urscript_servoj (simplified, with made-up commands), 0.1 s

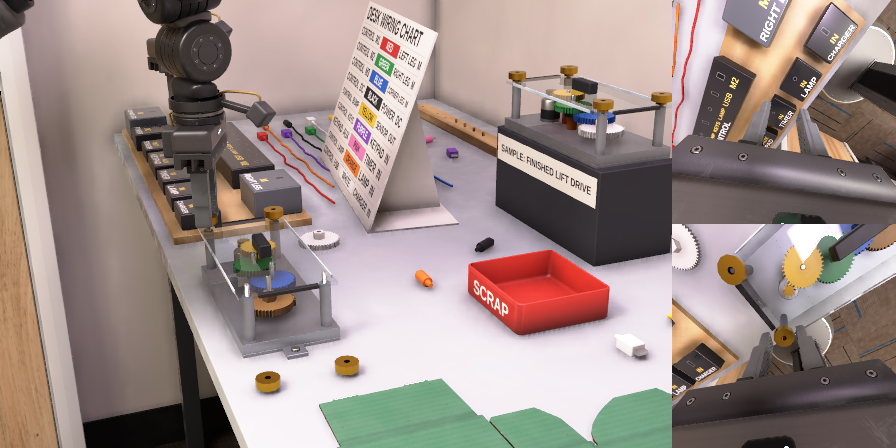R joints 118 13 -120 128 -56 9 -140, 400 -121 893, -1 0 -100, -34 -94 0, 32. L joints 120 29 -111 125 -70 18 -66, 434 192 953, 0 0 -100, -94 -33 0, 35. Torso joints 654. Base. Camera 251 -1207 1272, 27 90 -35, 95 -30 -3
right: servoj([2.0638, 0.2339, -2.0979, 2.2308, -0.9728, 0.1564, -2.4503])
right: rq_move(182)
left: servoj([2.0878, 0.5023, -1.9329, 2.1891, -1.2248, 0.3077, -1.1494])
left: rq_move(174)
set_torso([0.654])
set_base([0.000, 0.000, 0.0000])

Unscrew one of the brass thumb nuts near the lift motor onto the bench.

right: servoj([2.0544, 0.2382, -2.0850, 2.2304, -0.9869, 0.1489, -2.0581])
left: servoj([2.0865, 0.5019, -1.9334, 2.1888, -1.2245, 0.3064, -1.1495])
set_base([0.000, 0.000, -0.0002])
